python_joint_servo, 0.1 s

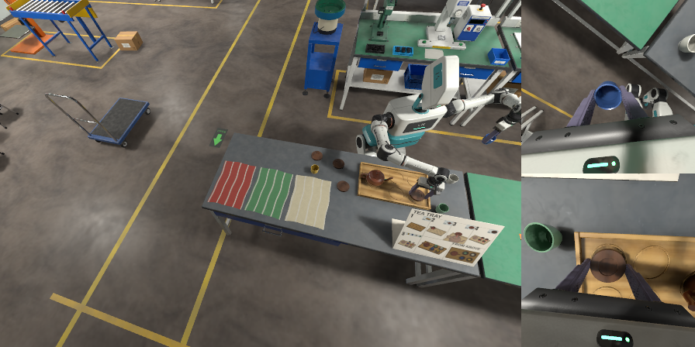R joints 104 24 -98 73 -77 91 -99, 545 -135 848, -1 0 -100, -53 -85 0, 83. L joints 165 78 -131 113 -64 115 -128, 314 401 978, 0 0 -100, 30 -95 0, 56. Torso joints 206. Base. Camera 1031 -1141 2284, -52 2 -85, 18 98 -8
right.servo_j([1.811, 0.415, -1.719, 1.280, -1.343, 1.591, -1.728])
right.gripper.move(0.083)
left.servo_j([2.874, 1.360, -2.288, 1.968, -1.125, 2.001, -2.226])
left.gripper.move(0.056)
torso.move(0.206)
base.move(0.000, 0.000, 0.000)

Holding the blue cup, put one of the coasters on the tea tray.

right.servo_j([1.804, 0.417, -1.721, 1.285, -1.349, 1.583, -1.725])
right.gripper.move(0.066)
left.gripper.move(0.040)
